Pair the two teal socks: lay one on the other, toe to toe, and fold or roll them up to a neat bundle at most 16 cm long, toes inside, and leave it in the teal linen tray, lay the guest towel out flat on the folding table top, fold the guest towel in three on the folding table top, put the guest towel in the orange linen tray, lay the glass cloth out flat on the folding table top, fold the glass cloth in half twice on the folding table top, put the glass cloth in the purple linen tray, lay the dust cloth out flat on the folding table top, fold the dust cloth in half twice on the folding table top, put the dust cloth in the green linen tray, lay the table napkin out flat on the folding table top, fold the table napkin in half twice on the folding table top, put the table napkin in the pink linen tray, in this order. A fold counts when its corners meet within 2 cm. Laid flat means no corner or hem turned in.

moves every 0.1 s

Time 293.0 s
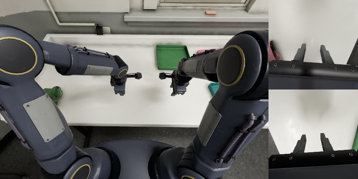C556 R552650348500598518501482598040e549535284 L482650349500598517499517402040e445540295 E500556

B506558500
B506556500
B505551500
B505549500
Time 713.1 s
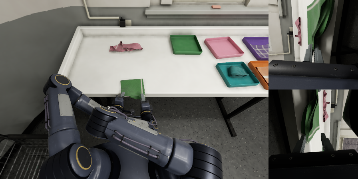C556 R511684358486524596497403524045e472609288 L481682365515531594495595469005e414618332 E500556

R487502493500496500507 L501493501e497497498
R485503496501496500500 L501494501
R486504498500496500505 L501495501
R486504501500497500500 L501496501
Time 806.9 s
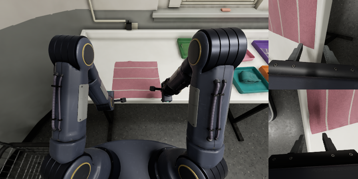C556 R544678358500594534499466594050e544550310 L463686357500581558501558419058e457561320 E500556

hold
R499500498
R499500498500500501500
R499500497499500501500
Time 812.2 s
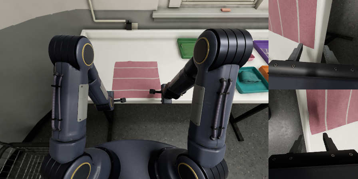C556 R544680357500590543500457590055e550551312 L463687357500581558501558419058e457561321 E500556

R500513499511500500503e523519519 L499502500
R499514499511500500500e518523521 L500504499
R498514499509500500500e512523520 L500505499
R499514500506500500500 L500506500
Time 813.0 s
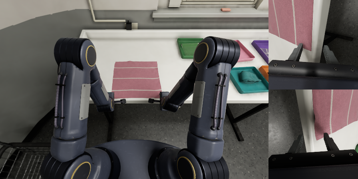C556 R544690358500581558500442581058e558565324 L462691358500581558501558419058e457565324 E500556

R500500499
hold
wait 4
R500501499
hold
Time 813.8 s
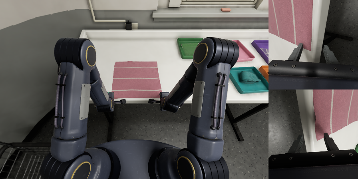C556 R544691358500581559500441581058e558566325 L462691357500581558501558419058e457565324 E500556

hold
hold
R500500500 L500500500
R500503500 L500503500
R500506499 L500505499
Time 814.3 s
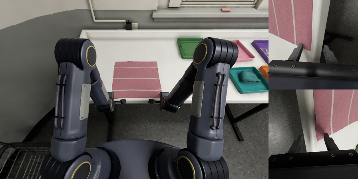C556 R544691358500581559500441581058e558567325 L462691358500581558501558419058e457566324 E500556

R499506499 L500505499
R499503499 L500503499
R500501499 L500502499
R500501498 L500501498
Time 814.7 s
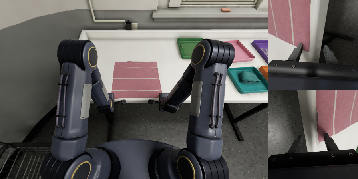C556 R544693358500581559500441581058e558569326 L462693358500581559501559419058e457568325 E500556

R500501496 L500501497500500501500
R500501494 L500501495
R501501492 L500501492
R501501490 L500501490
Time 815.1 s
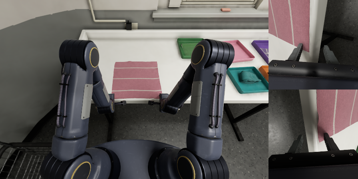C556 R544693357500581559500441581058e558569327 L462693357499581559500559419058e458568325 E500556

R500501489 L500501488
R500501488 L500501488
R500501488 L500501489
R501501489 L500501490
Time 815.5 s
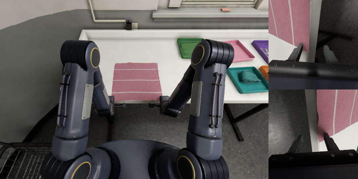C556 R544693353500581559500441581058e558570327 L463693353499580559500559420058e459568326 E500556

R501501492 L500501492
R501501494 L500501494
hold
hold
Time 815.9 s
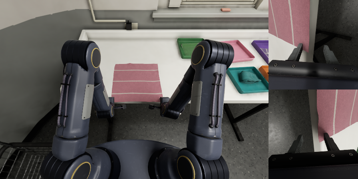C556 R544693351500581559500441581059e558570327 L463693351499580559500559420058e459569326 E500556

hold
R500501499502500500497 L500501498502500500503
R500501500505500500490 L500501499505500500493
R500500501508500500500 L500500500508500499500
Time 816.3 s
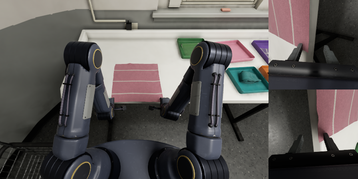C556 R544693352500577564500436577050e558572328 L463693351499578563500563422061e460570327 E500556

R500500502510500500500 L500500502510500499500
R500501502510500500500 L500500502511500500492
R500501503511500501494 L500500501511500500492
R500500503512500500500 L500500502511500500500
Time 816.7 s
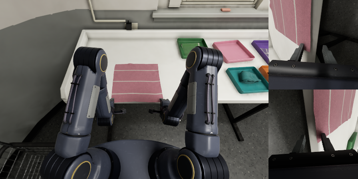C556 R544693353499566575500425566044e558580333 L463693352500567574501574433051e462579331 E500556

R500501502511500500494 L500499503511500500492
R500500503511500500500 L499500502511500500493
R500501502511500500495 L499500502512500500500
R500500502511500500500e501527508 L500500502511500500494
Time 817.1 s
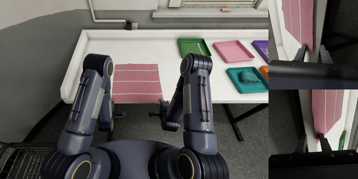C556 R544693354499553585500415553034e557590337 L463693354500553585501585447035e466589335 E500556

R500500502511500500492 L500499502511500500500
R501499502510500500500 L500500501510500500491
R501500500508500500492 L499498500509500500500
R500497499506500500500 L499498498505500500492
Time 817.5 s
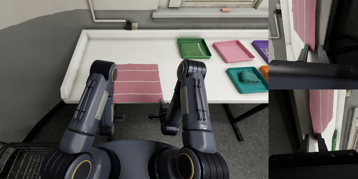C556 R544691355499540592500408540021e557600339 L463691354500540592501592460021e469599336 E500556

R500497497503500500492 L499495498503500500500
R500495496 L500496496501500500492e497500501
R500495495499500500494 L500494496
R500494497 L500494497500500500496
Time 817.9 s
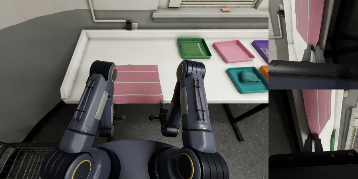C556 R544690354499539592500408539006e557601339 L463689353500538592501592462005e468600336 E500556

R500495498500500500497 L500496498
L500498499500500500497
L499499499
hold
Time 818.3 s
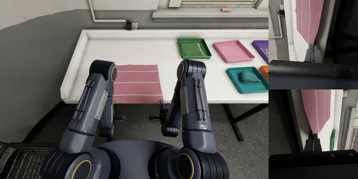C556 R544689353499539592500408539002e557600339 L463689353500538592501592462002e468599336 E500556

R500499499500500500497
hold
hold
R499500499
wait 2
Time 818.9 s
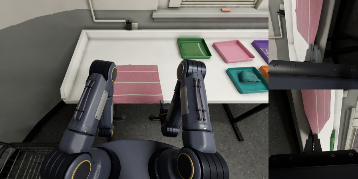C556 R544689353499539592500408539002e557600339 L463689353500538592501592462002e468599336 E500556

hold
hold
L500500499
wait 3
R500495502497501499500 L500494502496499500500
R500490504493501499500 L500488505492499500500
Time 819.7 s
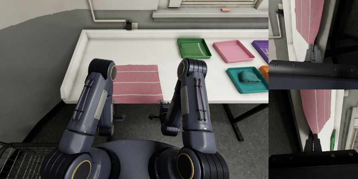C556 R544688354500541591500409541002e557598338 L463688354499542591501591458002e468597336 E500556

R500485505488500500500 L500483507488500501500
R500483507485500500500 L500482508484500501500
R501482508483500500500 L500482508482500500500
R501483509481500500500 L500483508481500500500
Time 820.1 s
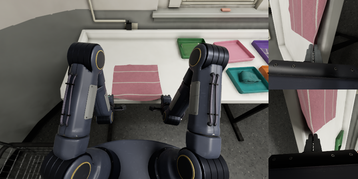C556 R544681358500559580500420559002e559575330 L463681357499560580500580440002e462572327 E500556

R501484509481500500500 L500485509482500500500
R501484511481500500500 L500484511482500500500
R500484512481500499500 L499484512481500500500
R500484512481500500500 L499484512481500500500
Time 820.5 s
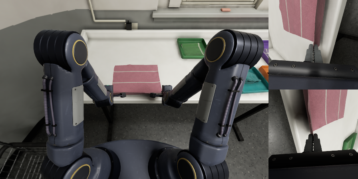C556 R545675363501578562499438578002e559554315 L462674363499579562500562421002e456553313 E500556

R499483513481500500500 L500483514481500500500
R499484514482500500500 L501483514481500499500
R498483515482500501500 L502483515482500499500
R498482516482500501500e438504494 L501484515482500500500
